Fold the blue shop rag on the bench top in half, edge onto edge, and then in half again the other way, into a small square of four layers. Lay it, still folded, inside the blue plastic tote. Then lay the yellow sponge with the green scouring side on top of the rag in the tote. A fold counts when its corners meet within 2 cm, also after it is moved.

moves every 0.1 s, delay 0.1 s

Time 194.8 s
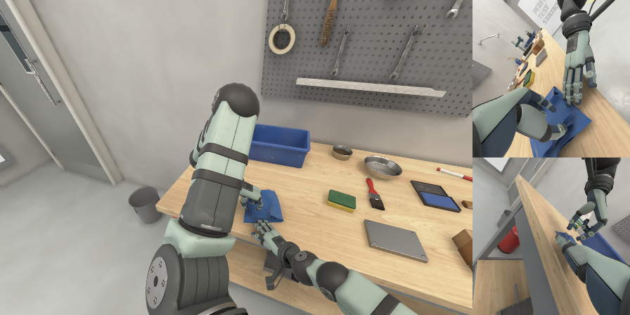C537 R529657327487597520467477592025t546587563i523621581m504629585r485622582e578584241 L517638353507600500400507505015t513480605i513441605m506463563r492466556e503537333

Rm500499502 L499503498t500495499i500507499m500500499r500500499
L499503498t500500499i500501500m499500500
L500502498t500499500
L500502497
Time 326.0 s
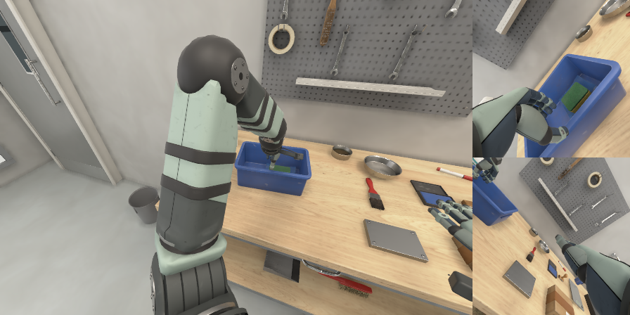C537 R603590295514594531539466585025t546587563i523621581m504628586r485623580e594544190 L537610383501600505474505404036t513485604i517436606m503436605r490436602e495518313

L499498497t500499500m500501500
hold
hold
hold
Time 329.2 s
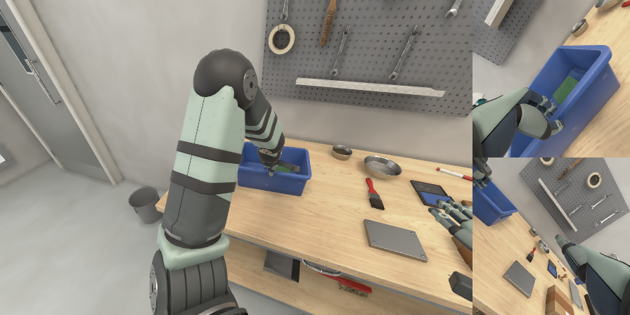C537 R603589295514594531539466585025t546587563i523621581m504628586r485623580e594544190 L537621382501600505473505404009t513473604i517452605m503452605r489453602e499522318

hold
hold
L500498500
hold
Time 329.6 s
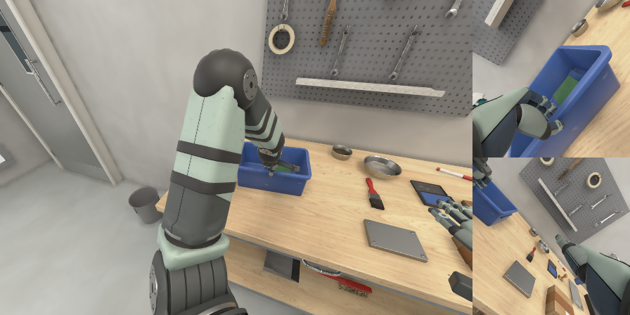C537 R603589295514594531539466585025t546587563i523621581m504628586r485623580e594544190 L537621382501600505473505404009t513474604i517452605m503452605r489453602e499522319

hold
hold
L501499502
L502499507
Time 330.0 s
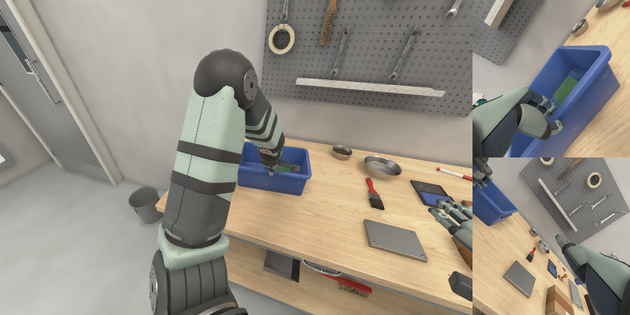C537 R603589295514594531539466585025t546587563i523621581m504628586r485623580e594544190 L537621383501600505474505404009t513474604i517452605m503453605r489453602e499522319

L503498512
L504498517
L506499521
L507499524
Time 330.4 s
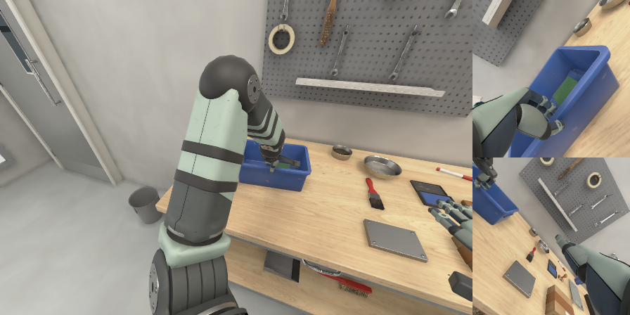C537 R603589295514594531539466585025t546587563i523621581m504628586r485623580e594544190 L539621389501600505473505404009t513474604i517453605m503453605r489453602e500524321

L507498526
L507498526
L507498526
L508498527
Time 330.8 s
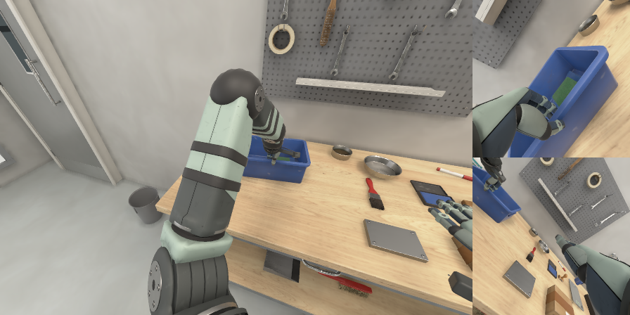C537 R603590295514594531539466585025t546587563i523621581m504628586r485623580e594544190 L542621401501600505473505404009t513474604i517452605m503453605r489453602e503530327

L508498527
L507498526
L507498525
L507498525
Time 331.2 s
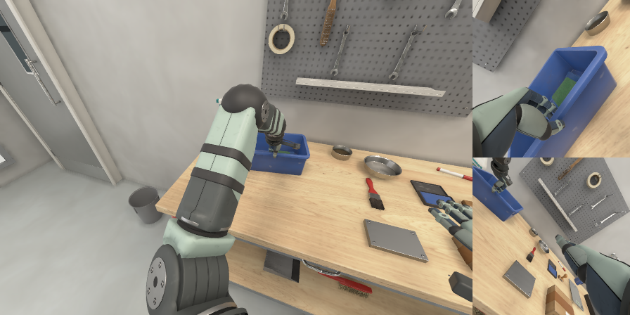C537 R603589294514594531539466585025t546587563i523621581m504628586r485623580e594544190 L546621414501600505473505404009t513474604i517452605m503453605r489454602e506537332

L506498523
L506498519
L504498515
L503498513t499486496
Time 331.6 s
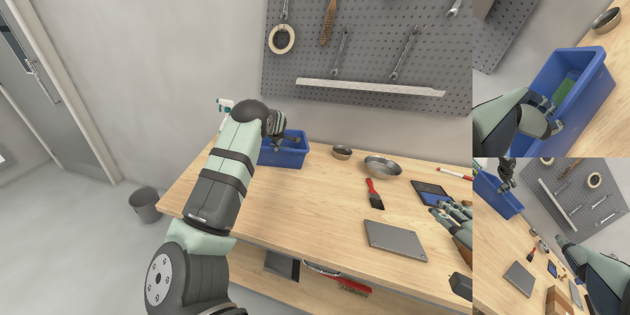C537 R603589294514594531539466585025t546587563i523621581m504628586r485623580e594544190 L549621424501600505473505404009t513474604i517452605m503453605r489454602e510545337

L503498509500500499500
L502498505
L500498502
hold
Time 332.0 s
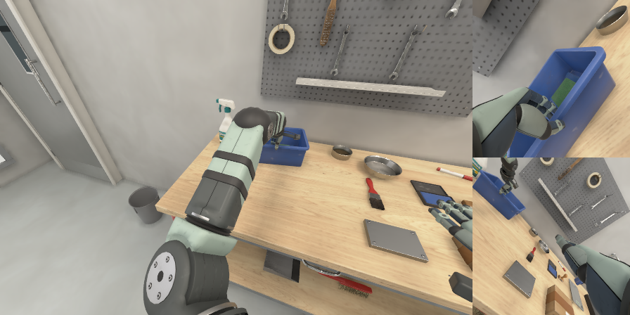C537 R603589294514594531539466585025t546587563i523621581m504628586r485623580e594544189 L550621428501600505473505404009t513474604i517452605m503453605r489454602e511550339

hold
hold
hold
hold
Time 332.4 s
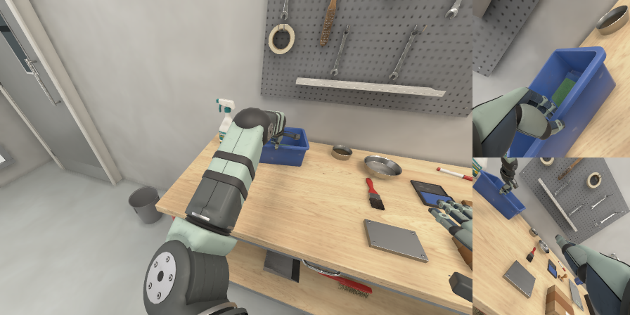C537 R603589294514594531539466585025t546587563i523621581m504628586r485623580e594544190 L550621428502600505473505404009t513474604i517452605m503453605r489454602e511551340

hold
hold
Lt499493498i500504499m500501499
Lt501500500i500501500m500501500
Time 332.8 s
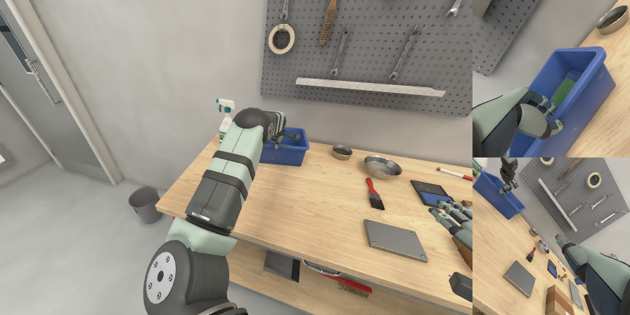C537 R603589294514594531539466585025t546587563i523621581m504628586r485623580e594544190 L550621428501600505473505404009t513474604i517452605m503453605r489454602e511551340

Lt500501500i500499500m500499500r500499500
hold
L499498497t499500500i500499500m500498500r500498500
Lt500501500i500498500r500498500
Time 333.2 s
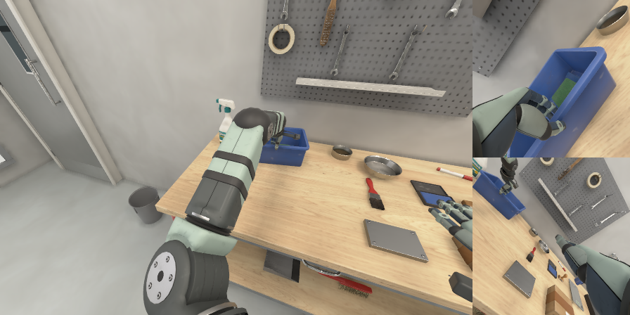C537 R603589294514594531539466585025t546587563i523621581m504628586r485623580e594544190 L550621428502600505473505404012t513476605i517451605m503452605r489453602e511551339

Lt500505500i500494500m500495500r500494500
Lt500507500i500491500m500490500r500491500
Lt500508500i500490500m500488500r500490500
Lt500504500r500490500
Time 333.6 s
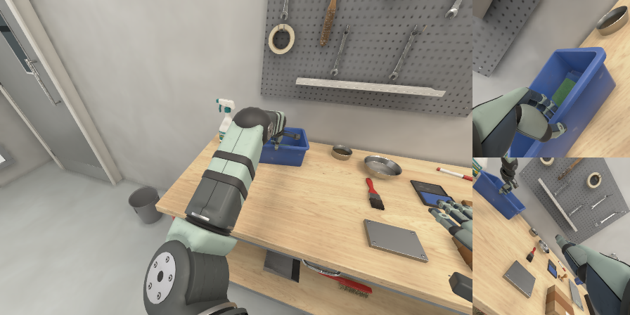C537 R603589294514594531539466585025t546587563i523621581m504628586r485623580e594544190 L550621428501600505473505404020t513479605i517446605m503447605r489448602e511550339

hold
hold
hold
hold
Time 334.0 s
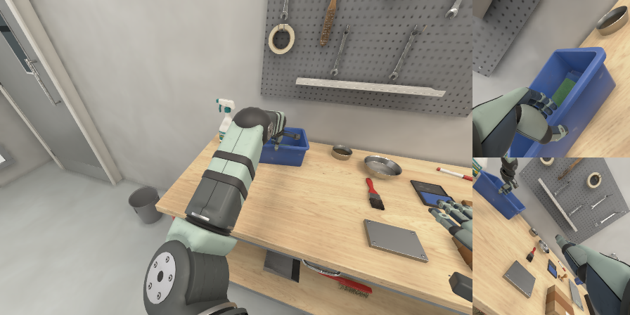C537 R603589294514594531539466585025t546587563i523621581m504628586r485623580e594544190 L550621428501600505473505404032t513483605i517439605m503438605r489438602e511550339

L499493498t500502500i500497500m501498500r500498500
L499481498t500504500i500495500m501496500r500496500
L499471497t500502500i500498500m500498500r500498500
L498468495t500504500i500496500m500496500r500495500
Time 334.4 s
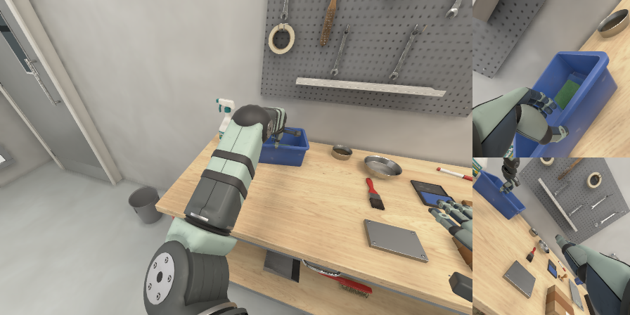C537 R603590294514594531539466585025t546587563i523621581m504628586r485623580e594544189 L550616427502600505473505404037t513485605i517436605m504436605r489436602e511549339

L494466491t500507500i500494500m500494500r500493500
L490463486t500510500i500490500m500490500r500490500
L487460482t500511500i500489500m500489500r500489500
L486460480t500512500i500488500m500488500r500489500
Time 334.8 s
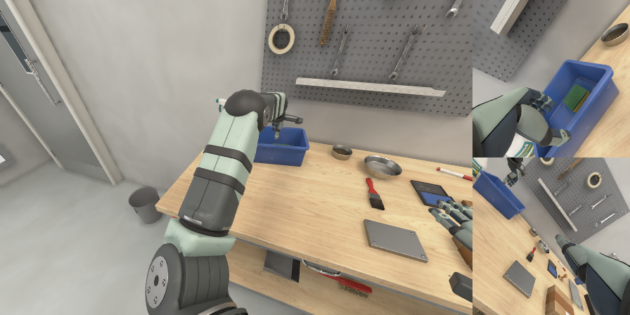C537 R603589294514594531539466585025t546587563i523621581m504628586r485623580e594544189 L547601424502600505473505404052t513493605i517428606m503428606r489428602e507540334

L489469484t500512500i500489500m500488500r500490500
L495485492t500512499i500491500m500488500r500488500
L499497498t500509498i500492498m500491499r500493500
Lr500494500
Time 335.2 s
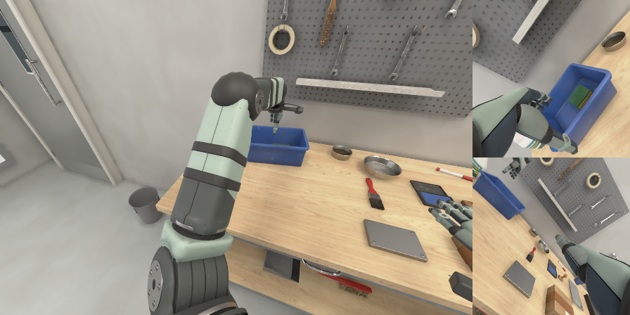C537 R603589295514594531539466585025t546587563i523621581m504628586r485623580e595544190 L544590419502600505473505404080t513507604i518414605m503414606r489414602e503531329

Lm500498500
Lt500501500
hold
L499498497
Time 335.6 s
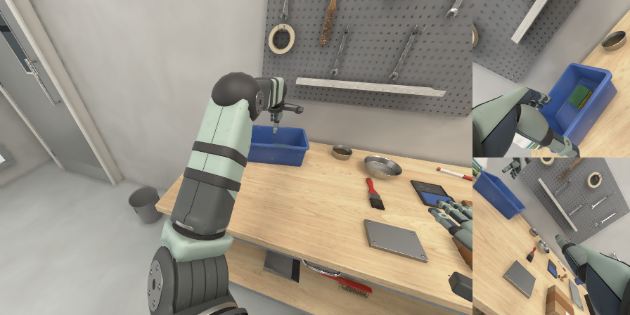C537 R603590294514594531539466585025t546587563i523621581m504628586r485623580e594544190 L544591419501600505473505404081t513511603i517414605m503410605r489410602e503531328

hold
hold
hold
L499498498
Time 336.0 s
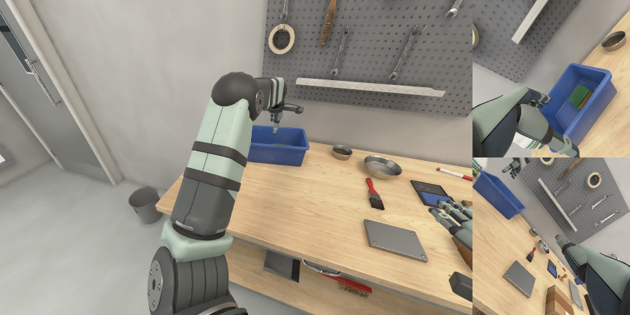C537 R603589294514594531539466585025t546587563i523621581m504628586r485623580e594544190 L544591419501600505473505404081t513511603i517414605m503410605r489410602e503531328

hold
hold
hold
hold
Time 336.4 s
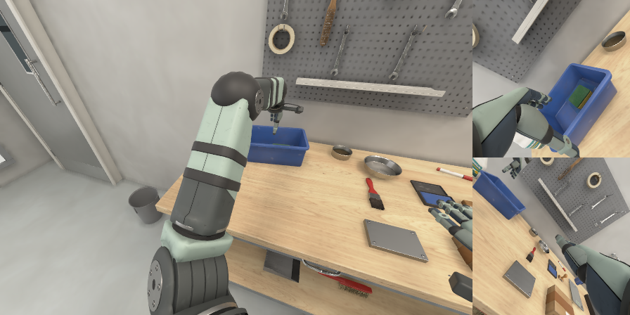C537 R603589294514594531539466585025t546587563i523621581m504628586r485623580e594544190 L543590419501600505473505404081t513511603i517414605m503410606r489410602e503531328

hold
hold
hold
hold
